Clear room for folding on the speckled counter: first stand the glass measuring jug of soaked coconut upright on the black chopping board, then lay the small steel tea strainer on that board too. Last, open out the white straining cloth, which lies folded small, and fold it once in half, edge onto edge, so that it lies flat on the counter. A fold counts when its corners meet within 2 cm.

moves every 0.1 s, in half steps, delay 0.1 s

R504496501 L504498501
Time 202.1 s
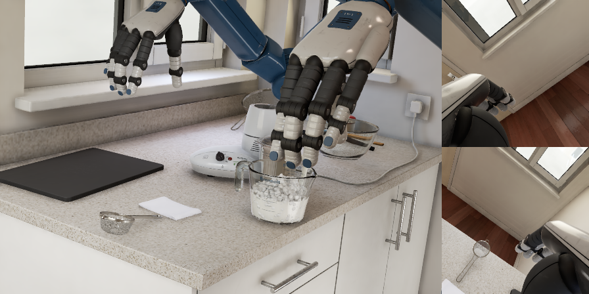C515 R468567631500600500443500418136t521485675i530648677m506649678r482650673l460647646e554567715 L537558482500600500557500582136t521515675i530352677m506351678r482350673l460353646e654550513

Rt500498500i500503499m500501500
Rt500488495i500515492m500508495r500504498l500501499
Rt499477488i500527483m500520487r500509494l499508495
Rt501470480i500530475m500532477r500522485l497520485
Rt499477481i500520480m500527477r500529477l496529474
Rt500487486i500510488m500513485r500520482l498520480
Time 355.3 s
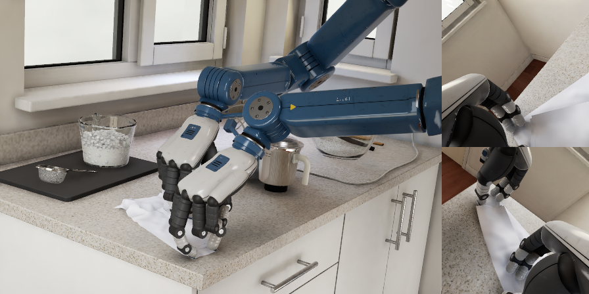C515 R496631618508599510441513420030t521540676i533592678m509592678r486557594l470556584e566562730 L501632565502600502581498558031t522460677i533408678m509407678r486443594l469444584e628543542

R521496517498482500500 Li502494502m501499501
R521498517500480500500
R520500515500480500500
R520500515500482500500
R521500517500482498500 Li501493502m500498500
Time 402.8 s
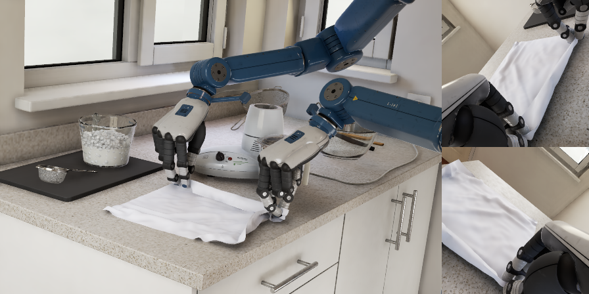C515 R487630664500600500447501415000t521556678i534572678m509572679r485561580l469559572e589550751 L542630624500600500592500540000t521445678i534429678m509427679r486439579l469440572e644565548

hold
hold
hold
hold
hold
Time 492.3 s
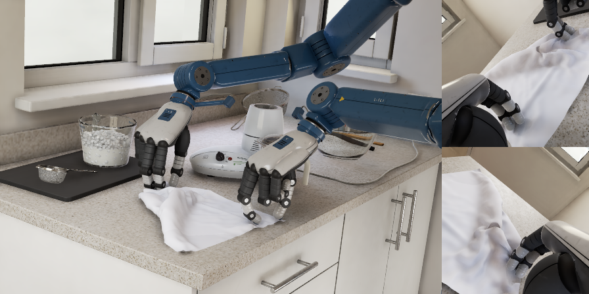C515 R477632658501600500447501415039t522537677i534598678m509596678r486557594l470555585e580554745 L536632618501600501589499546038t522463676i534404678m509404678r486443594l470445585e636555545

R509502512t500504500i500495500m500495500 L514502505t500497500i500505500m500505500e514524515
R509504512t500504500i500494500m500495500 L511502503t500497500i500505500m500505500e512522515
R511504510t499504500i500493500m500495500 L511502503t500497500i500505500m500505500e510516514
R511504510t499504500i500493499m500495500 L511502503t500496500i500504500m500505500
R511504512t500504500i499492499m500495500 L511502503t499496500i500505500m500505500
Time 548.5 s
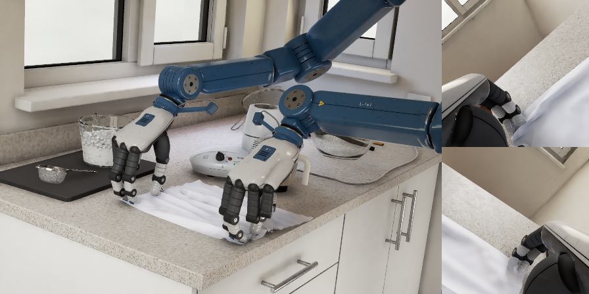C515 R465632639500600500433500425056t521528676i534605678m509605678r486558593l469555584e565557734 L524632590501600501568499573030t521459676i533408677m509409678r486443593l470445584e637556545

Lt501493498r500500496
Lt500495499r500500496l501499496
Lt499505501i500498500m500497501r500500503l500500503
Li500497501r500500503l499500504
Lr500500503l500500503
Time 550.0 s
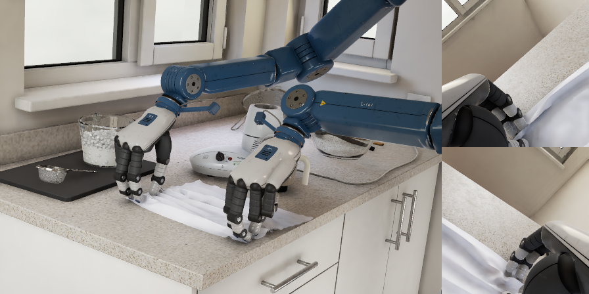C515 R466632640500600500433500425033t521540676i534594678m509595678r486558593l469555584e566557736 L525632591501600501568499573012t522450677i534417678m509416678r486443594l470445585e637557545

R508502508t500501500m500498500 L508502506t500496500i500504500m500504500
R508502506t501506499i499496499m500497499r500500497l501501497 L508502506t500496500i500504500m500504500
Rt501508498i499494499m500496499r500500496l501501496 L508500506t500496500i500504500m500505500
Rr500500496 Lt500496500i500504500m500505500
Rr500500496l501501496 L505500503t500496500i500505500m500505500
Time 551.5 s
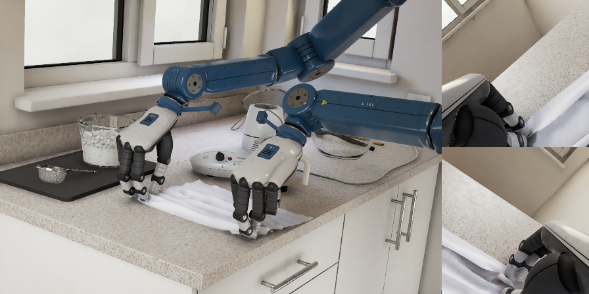C515 R467632641501600500433501425020t521546676i534585678m509589678r486558589l470556580e567557736 L526632592501600501568498573000t521443678i534429679m509426679r487443587l470443578e638557546

Ri500501500 Lr500499496l500499497
Rr500500501l500500501 Lr500499496l500499497
Rr500500501 Lr500499497l500499497
Rl501500501 Lr499498498
Lr499498498l500499498
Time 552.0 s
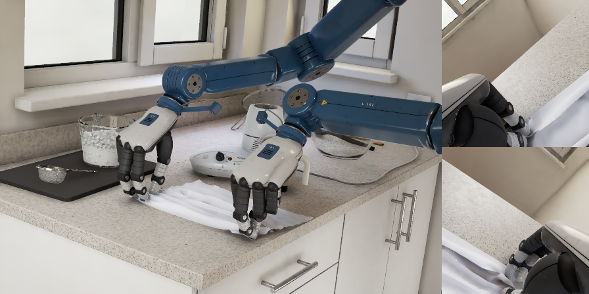C515 R467632641501600501433501425020t521546676i533586677m509588678r486558591l470556582e567557736 L526632592501600501568498573000t521443678i535429678m509426679r486442581l469442574e638557546

hold
Rr499500501 Lr500498499
R505502503t500501500i500500501m500499500 Lr500498499
R507502504t500505499i500498500m500497499r500500498l500500498
R510502506t501507498i500497499m500496499r500500496l500500496
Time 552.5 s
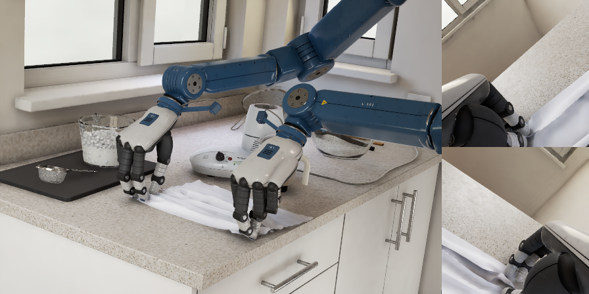C515 R467632641501600501433501425019t521546676i533585678m509588677r486557592l470556583e567557736 L526632592501600501568498573000t521443678i535429678m509426679r486439579l469441572e638557546

R510502508t501507498i500496499r500500496
R508500508r500501496l501501497
R508500506m500499500r500501496l501501497
R510500506r500501496l501501497
R510500506m500499500r500501496l500501497
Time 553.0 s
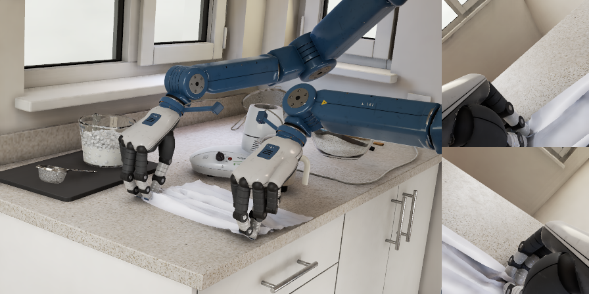C515 R468632643501600500433501425007t522554674i533581677m509584677r486558585l470557577e569556738 L526632592501600501568498573000t521443678i535429678m509426679r486439579l469441572e638557546

R508500506r500501496l500501497
Rt500501500i500499500m500499500l500501497
R505500503r499502498l500501498
R505498503
Rt500501500m500499500r499502499
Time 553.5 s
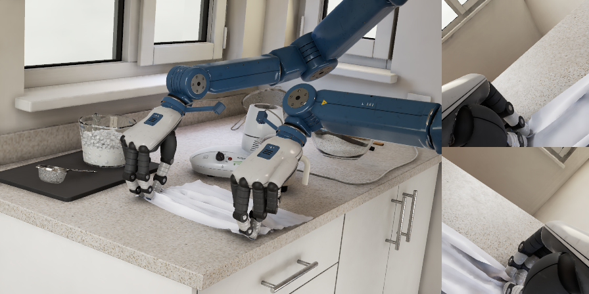C515 R469633644501600500433501425005t522555674i533580677m509583677r486560580l469559572e570556738 L526632592501600501568498573000t521443678i535429678m509426679r486439579l469441572e638557546

hold
Ri500499500
Rm500499500
Rt500501500
hold
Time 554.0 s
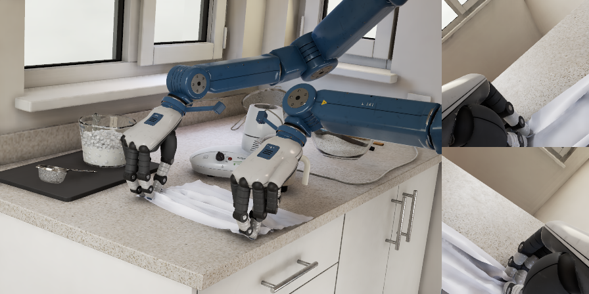C515 R469632644501600501433501425003t522556674i533579677m509582677r485561579l469559572e570556738 L526632592501600501568498573000t521443678i535429678m509426679r486439579l469441572e638557546

hold
Ri500499500m500499500
hold
Rt500501500 L506500500
R502494501 L506498500
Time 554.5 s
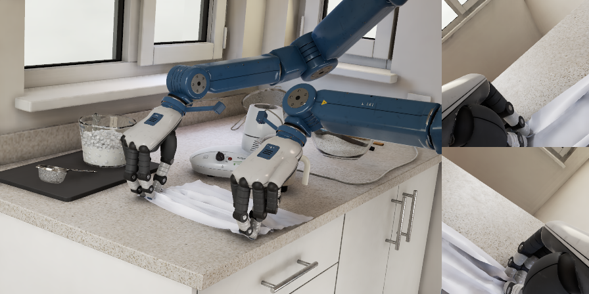C515 R469633644501600501433501425002t523556674i533578676m509580677r485561579l469559572e570556738 L526632592501600501568498573000t521443678i535429678m509426679r486439579l469441572e638557546

R504490501 L504494501
R504488499i500499500m500499500 L502490501
R504484499 L502484501e501508512
R502478501t499501500 L504478499e503512514
R502474501 L504476499e502508510
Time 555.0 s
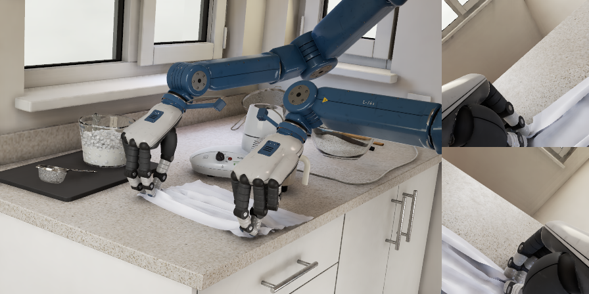C515 R469630644501600501433501425000t523557674i533577677m509580677r485561579l469559572e570556739 L526630593501600501568498573000t521443678i535429678m509426679r486439579l469441572e638558546

R502472500m500499500 L504472499
R502472500t500501500 L502472501
R502474500i500499500 L502476500
R504480501 L502482501
Rt500501500 L502490501
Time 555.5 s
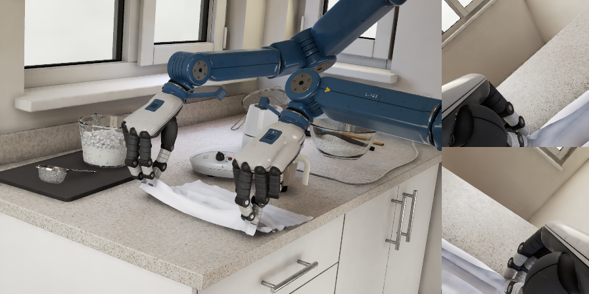C515 R469624644501600501433501425000t522559674i533577677m509579677r485561579l469559572e569554741 L527624592501600501568498573000t521443678i535429678m509426679r486439579l469441572e639559545

Rm500499500
Ri499499500
Rt500501500
Ri500498500
Rt500502500m500499500
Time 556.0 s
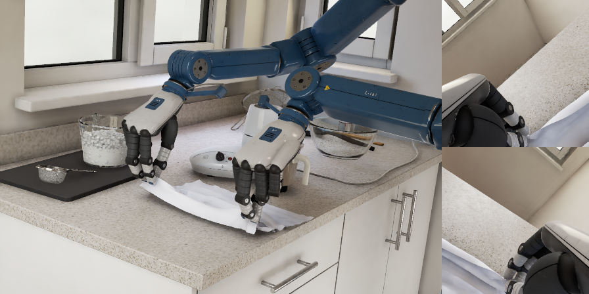C515 R469623644501600501433501425000t522559674i533577677m508578676r485561579l469559572e569553741 L526623592501600501568498573000t521443678i535429678m509426679r486439579l469441572e639558545

hold
Ri499498499
Rt500503499i499497499m500499499
hold
Rm500499500
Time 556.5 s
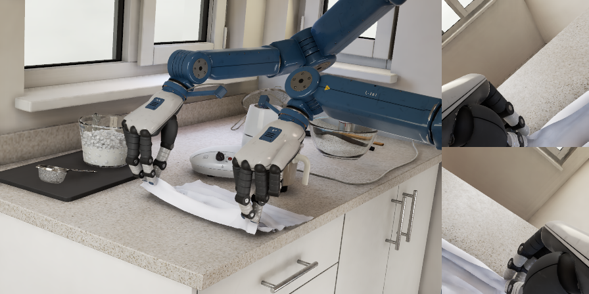C515 R469623644501600501433501425000t521559675i533576677m508576676r485561579l469559572e569553741 L526623593501600501568498573000t521443678i535429678m509426679r486439579l469441572e639558545

hold
hold
hold
hold
hold
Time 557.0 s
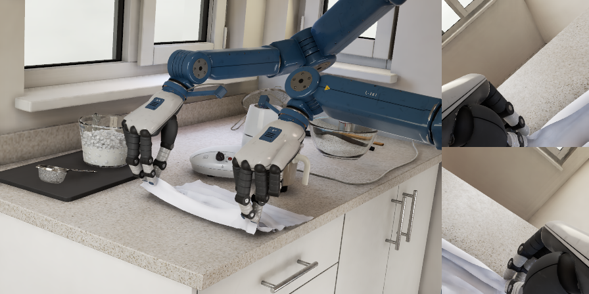C515 R469623644501600501433501425000t521559675i533576677m508576676r485561579l469559572e569553741 L526623592501600501568498573000t521443678i535429678m509426679r486439579l469441572e639558545

hold
hold
hold
hold
hold
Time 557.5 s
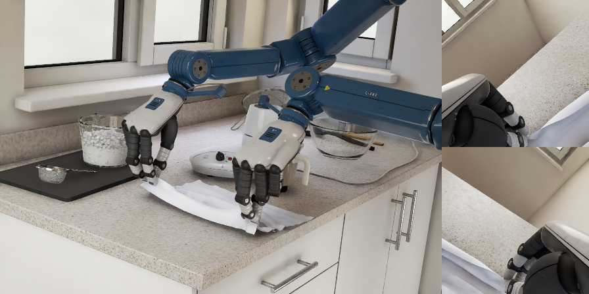C515 R469623644501600501433501425000t521559675i533576677m508576676r485561579l469559572e569553741 L526623592501600501568498573000t521443678i535429678m509426679r486439579l469441572e639558545

hold
hold
hold
hold
hold
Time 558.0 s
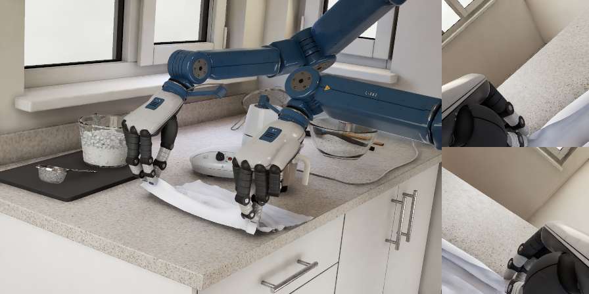C515 R469623644501600501433501425000t521559675i533576677m508576676r485561579l469559572e569553741 L526623592501600501568498573000t521443678i535429678m509426679r486439579l469441572e639558545

hold
hold
hold
hold
hold
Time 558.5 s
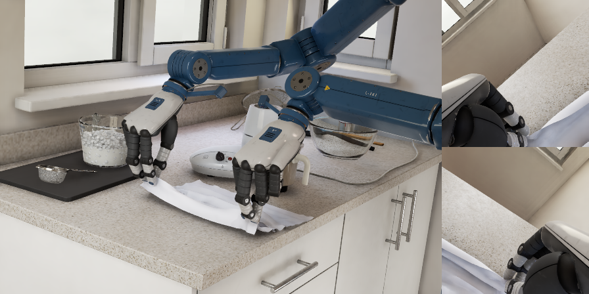C515 R469623644501600501433501425000t521559675i533576677m508576676r485561579l469559572e569553741 L526623592501600501568498573000t521443678i535429678m509426679r486439579l469441572e639558545

hold
hold
hold
hold
hold
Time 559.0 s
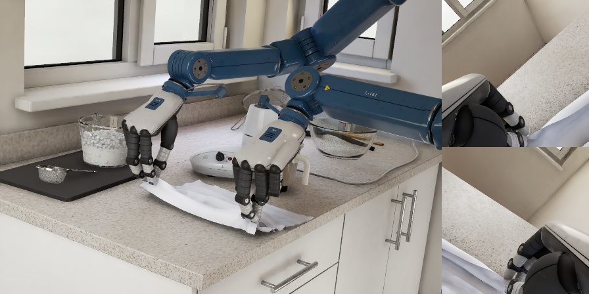C515 R469623644501600501433501425000t521559675i533576677m508576676r485561579l469559572e569553741 L526623592501600501568498573000t521443678i535429678m509426679r486439579l469441572e639558545

hold
hold
hold
hold
hold
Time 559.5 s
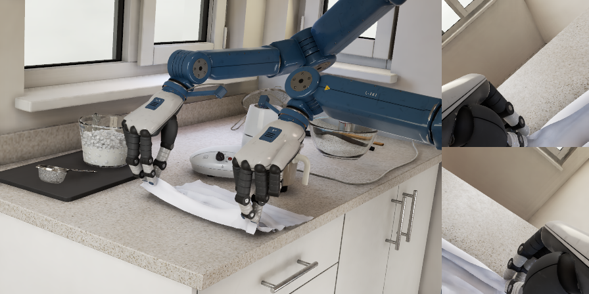C515 R469623644501600501433501425000t521559675i533576677m508576676r485561579l469559572e569553741 L526623592501600501568498573000t521443678i535429678m509426679r486439579l469441572e639558545

hold
hold
hold
hold
hold
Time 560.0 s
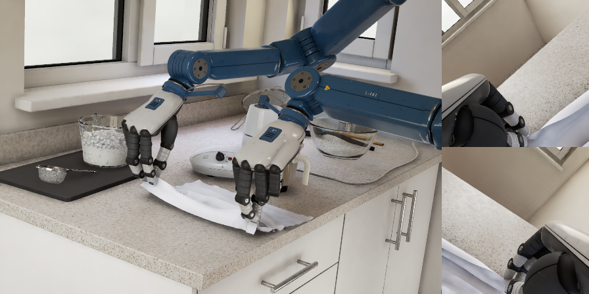C515 R469623644501600501433501425000t521559675i533576677m508576676r485561579l469559572e569553741 L526623592501600501568498573000t521443678i535429678m509426679r486439579l469441572e639558545

hold
hold
hold
hold
hold
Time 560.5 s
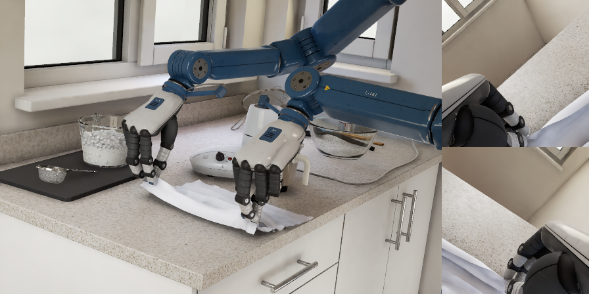C515 R469623644501600501433501425000t521559675i533576677m508576676r485561579l469559572e569553741 L526623592501600501568498573000t521443678i535429678m509426679r486439579l469441572e639558545

hold
hold
hold
hold
hold
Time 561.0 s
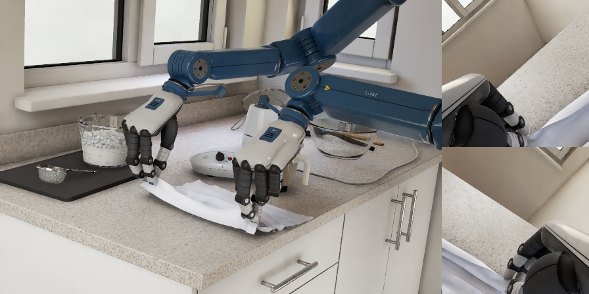C515 R469623644501600501433501425000t521559675i533576677m508576676r485561579l469559572e569553741 L526623592501600501568498573000t521443678i535429678m509426679r486439579l469441572e639558545

hold
hold
hold
hold
hold
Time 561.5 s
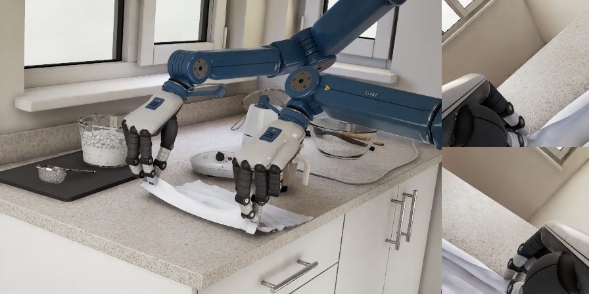C515 R469623644501600501433501425000t521559675i533576677m508576676r485561579l469559572e569553741 L526623592501600501568498573000t521443678i535429678m509426679r486439579l469441572e639558545

hold
hold
hold
hold
hold
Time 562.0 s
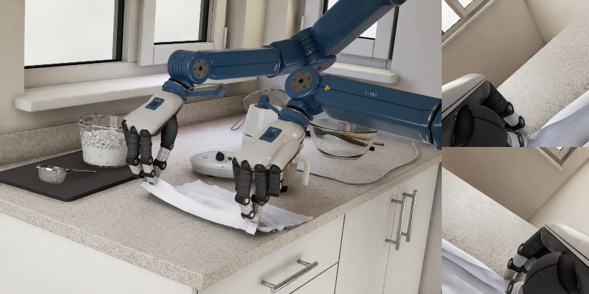C515 R469623644501600501433501425000t521559675i533576677m508576676r485561579l469559572e569553741 L526623592501600501568498573000t521443678i535429678m509426679r486439579l469441572e639558545

hold
hold
hold
hold
hold
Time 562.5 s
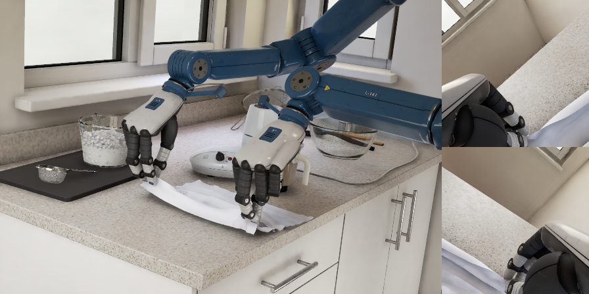C515 R469623644501600501433501425000t521559675i533576677m508576676r485561579l469559572e569553741 L526623592501600501568498573000t521443678i535429678m509426679r486439579l469441572e639558545

hold
hold
hold
hold
hold
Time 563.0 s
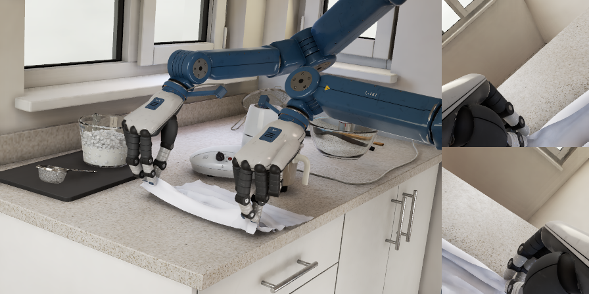C515 R469623644501600501433501425000t521559675i533576677m508576676r485561579l469559572e569553741 L526623592501600501568498573000t521443678i535429678m509426679r486439579l469441572e639558545

hold
hold
hold
hold
hold
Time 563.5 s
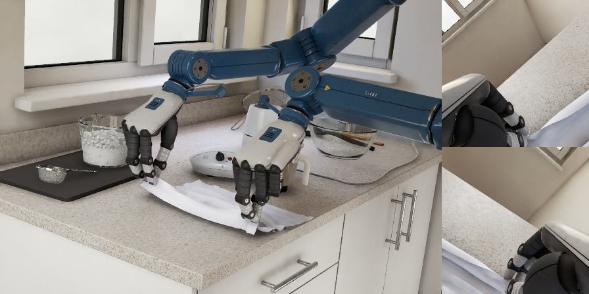C515 R469623644501600501433501425000t521559675i533576677m508576676r485561579l469559572e569553741 L526623592501600501568498573000t521443678i535429678m509426679r486439579l469441572e639558545

hold
hold
hold
R500486498 L501486498
R497476495 L500476494500500502500
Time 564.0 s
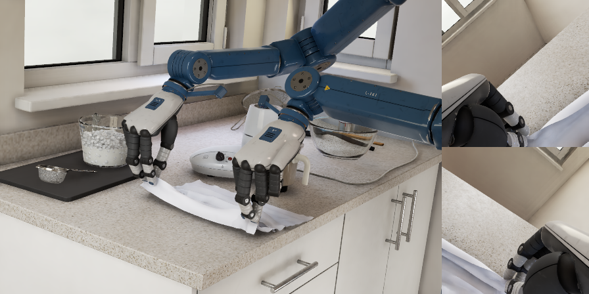C515 R469623644501600501433501425000t521559675i533576677m508576676r485561579l469559572e569553741 L526623592501600501568498573000t521443678i535429678m509426679r486439579l469441572e639558545

R493462489 L496464493
R492454485500498500500 L496456491500500502500
R487442481 L491442488503500503500e486478487
R481436476500498500500 L487436483503500503500e485472483
R477432473500498500500 L484434477503500503500e482470486
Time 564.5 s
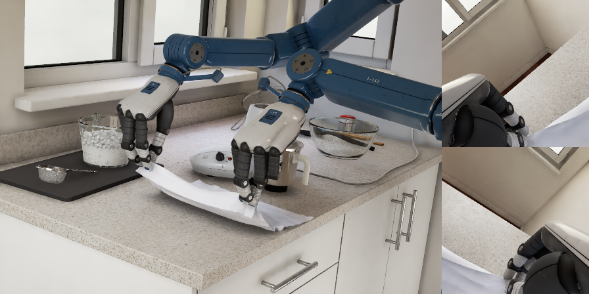C515 R466612640501600501434501425000t521559675i533576677m508576676r485561579l469559572e564550740 L524611590499600503568499573000t521443678i535429678m509426679r486439579l469441572e638556542

R476434469500498500500t501503499 L481436476e481468488
R475436467500496500500 L479438472500498502500e471448476
R472436464 L479438472500498502500e471442474
R470438464498498500500 L478438469500498502500e473442476
R472440464498498500500 L477440467e473434474
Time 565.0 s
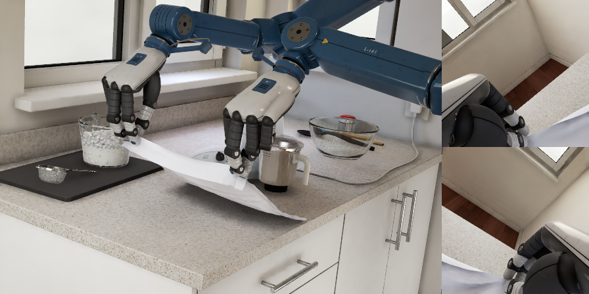C515 R458595631501600501436501423000t521559675i533576677m508576676r485561579l469559572e551544737 L518595583497600504567500574000t521443678i535429678m509426679r486439579l469441572e633545535

R472440464 L475440467500500502500e473430474
R472438462499498502500 L475440467502500501500e475426473
R472440464500496502500 L475438467e479436483
R472438464 L477438465e482436484
R472438462498498500500 L477440467e478430487
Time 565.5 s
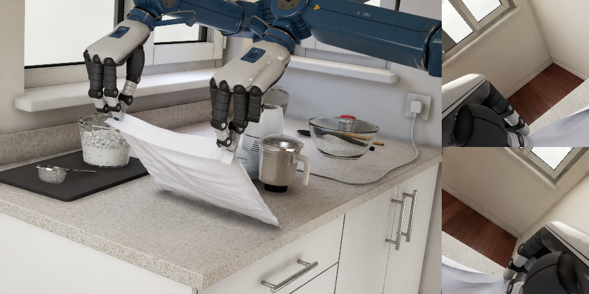C515 R449580621500600501438501421000t521559675i533576677m508576676r485561579l469559572e538535730 L510580574496600505567499574000t521443678i535429678m509426679r486439579l469441572e627527527

R471442460498498500500 L475442467e482440492
R474442461498496500500 L476442469e483448498
R477444465 L480446468e483438496
R480452470 L482454470e487448497
R485460475499500502500 L487460474e490468502
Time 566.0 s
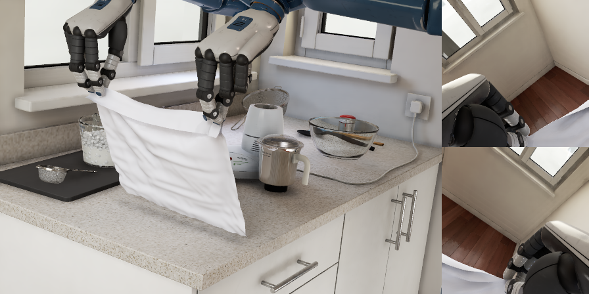C515 R441566611501600501440501420000t521559675i533576677m508576676r485561579l469559572e525521723 L503566565496600505567499574000t521443678i535429678m509426679r486439579l469441572e624511523

R492472484 L492472484e493484506
R496480491 L495480489499500502500
R501490498 L499490496
L502494500
L504496501
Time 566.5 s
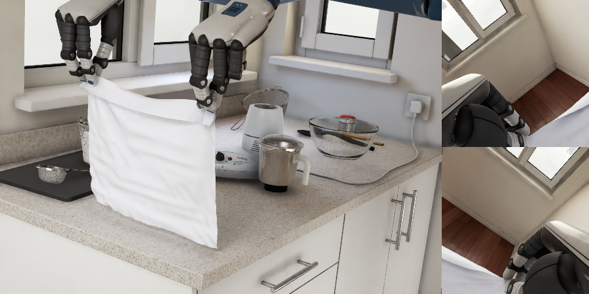C515 R438561607500600500440500420000t521559675i533576677m508576676r485561579l469559572e520515720 L500561561495600505567500574000t521443678i535429678m509426679r486439579l469441572e623505523

hold
hold
hold
R506494500
hold
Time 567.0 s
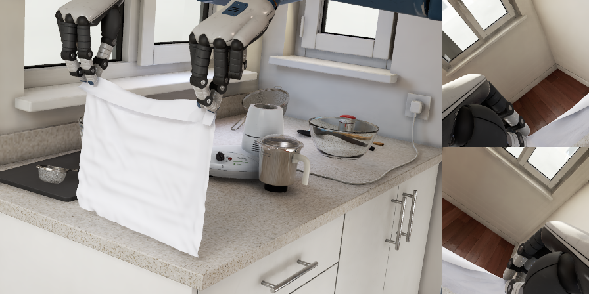C515 R438561607500600500440500420000t521559675i533576677m508576676r485561579l469559572e520515720 L500561561495600505567500574000t521443678i535429678m509426679r486439579l469441572e623505522

hold
hold
hold
hold
hold
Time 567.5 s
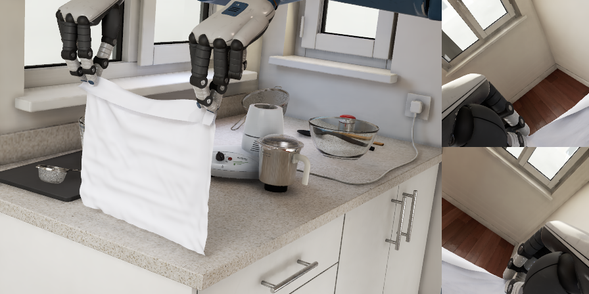C515 R439561607500600500440500420000t521559675i533576677m508576676r485561579l469559572e520515720 L500561561495600504567500574000t521443678i535429678m509426679r486439579l469441572e623505522

hold
hold
hold
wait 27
R513500509 L510500508
R519504520 L517504518
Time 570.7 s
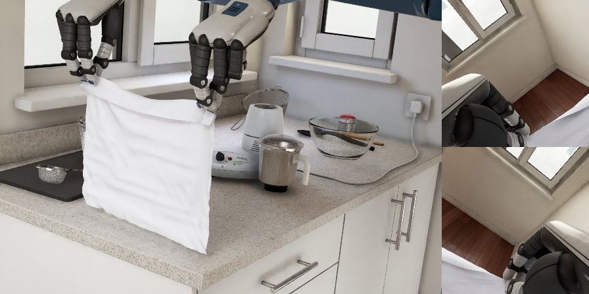C515 R439561607500600500440500420000t521559675i533576677m508576676r485561579l469559572e520515720 L500561561495600505567500574000t521443678i535429678m509426679r486439579l469441572e623505522

R528510530 L524508531
R533514539 L530512538
R538522544 L536522543
R539530548 L537530546e497520513
R538538546 L539536548e496522516
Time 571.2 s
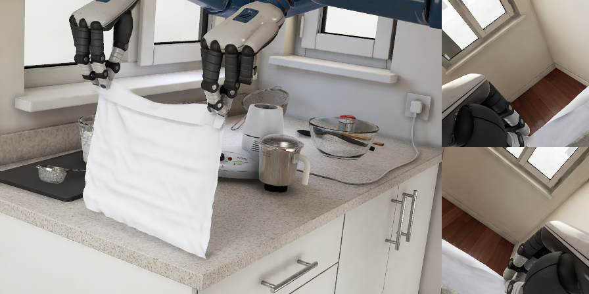C515 R445564615499600499440499420000t521559675i533576677m508576676r485561579l469559572e529526726 L506564569494600504567501574000t521443678i535429678m509426679r486439579l469441572e624509522

R538540544 L537538548e496526517
R539542542 L536542544e496526517
R538542542 L536542544e498526517
R536544543 L536542543501502498500e502528514
R533546541 L535544541500504500500e502534516
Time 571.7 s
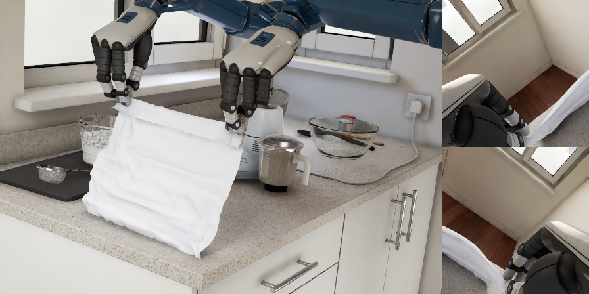C515 R453574626499600499440499420000t521559675i533576677m508576676r485561579l469559572e543538733 L514574580494600504567501574000t521443678i535429678m509426679r486439579l469441572e625516524

R533546539 L533546541500504500500e508558525
R531546540 L531546542e510568531
R531546542 L533548541501502498500e515578535
R533546541 L535546539500502500500e519574532
R535544541 L535546541500502500500e522576538
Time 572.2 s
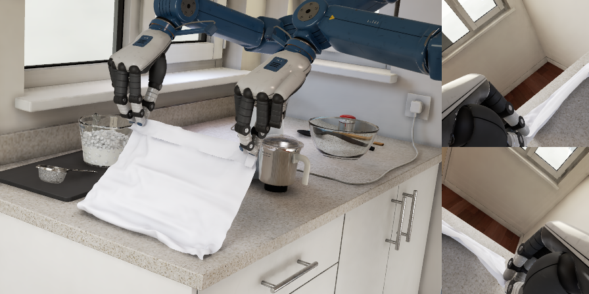C515 R462588638500600500440499420000t521559675i533576677m508576676r485561579l469559572e557546739 L523588592495600505569500572000t521443678i535429678m509426679r486439579l469441572e628531529

R535544541 L533546541500502502500e522570540
R533544541 L531546542e525572543
R533542539 L533544539e525566541
R529538534 L530542536500502500500e524560539
R524532531 L524534529e524550537
